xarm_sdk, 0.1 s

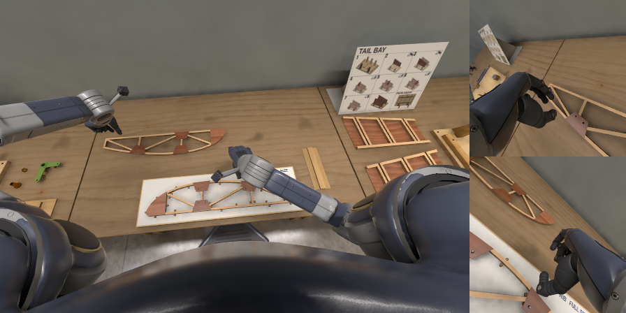R 366 -33 103, 1 6 -100, 98 18 2, 30, tips 16 16 107, 16 78 108, 6 43 74, -10 40 66, -21 39 60. L 547 425 150, 0 0 -100, -58 -82 0, 18, tips 15 -30 124, 24 -64 125, 6 -64 125, -9 -40 66, -21 -39 59. Base. Head -6 63. Camera 97 -5 717, 45 -5 -89, -10 -100 0
right.set_servo_cartesian([366.1, -32.8, 103.0, 179.0, -3.0, 100.5])
right.set_gripper_position(268)
right.move_thumb(15.9, 15.5, 107.0)
right.move_index(15.9, 78.5, 107.9)
right.move_middle(6.2, 43.2, 74.2)
right.move_ring(-9.9, 40.3, 65.8)
right.move_little(-21.3, 38.7, 59.6)
left.set_servo_cartesian([547.3, 425.3, 150.1, -179.8, -0.1, -35.3])
left.set_gripper_position(163)
left.move_thumb(14.6, -30.2, 124.4)
left.move_index(23.7, -63.7, 125.2)
left.move_middle(6.3, -63.6, 125.1)
left.move_ring(-9.5, -40.0, 66.4)
left.move_little(-21.2, -39.0, 59.3)
base.move(0.0, 0.0, 0.0)
head.move(-5.7, 63.0)

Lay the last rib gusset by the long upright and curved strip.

right.set_servo_cartesian([378.3, -80.1, 109.5, 179.2, -2.5, 103.5])
right.set_gripper_position(271)
right.move_thumb(15.7, 15.7, 106.9)
right.move_index(15.9, 78.6, 108.0)
right.move_middle(6.2, 43.3, 73.7)
right.move_ring(-10.0, 40.5, 65.7)
right.move_little(-20.9, 38.6, 58.9)
left.set_servo_cartesian([547.1, 425.3, 150.4, -179.8, -0.1, -35.3])
left.set_gripper_position(164)
left.move_thumb(14.6, -30.0, 124.4)
left.move_index(23.3, -63.9, 125.3)
left.move_middle(6.3, -63.8, 125.1)
left.move_ring(-9.5, -40.1, 66.5)
left.move_little(-21.2, -39.1, 60.0)
base.move(-0.2, 0.1, 0.0)
